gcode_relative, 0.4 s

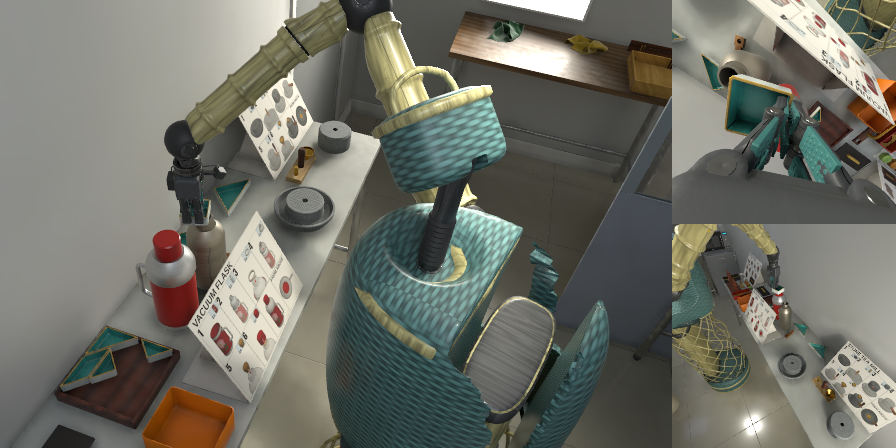R 670 -57 374, 1 -1 -100, -59 81 -1, 3. Base. Camera -134 685 1388, 35 -64 -69, -83 -55 9

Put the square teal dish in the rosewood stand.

G91 G1 X-0.2 Y102.2 Z-0.3 A-0.3 B0.3 C5.7 S0.0
